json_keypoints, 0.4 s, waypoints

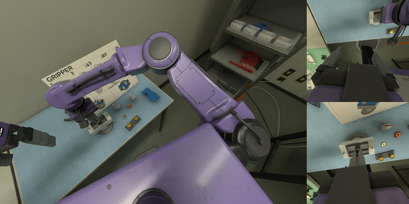R 413 148 129, 0 0 -100, 29 -96 0, 5. L 284 257 316, 0 0 -100, 0 -100 0, 94. Camera 110 -29 627, 45 -22 -87, -44 -90 0
{"right": {"points": [413.6, 148.4, 248.5, 409.7, 160.4, 128.5, 417.0, 136.6, 128.5]}, "left": {"points": [284.3, 256.7, 436.1, 284.2, 199.6, 316.1, 284.2, 313.6, 316.1]}}

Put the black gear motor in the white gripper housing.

{"right": {"points": [413.5, 148.3, 242.5, 410.4, 158.0, 122.5, 416.3, 138.9, 122.5]}, "left": {"points": [283.8, 257.2, 436.3, 283.7, 200.2, 316.3, 283.6, 314.2, 316.3]}}
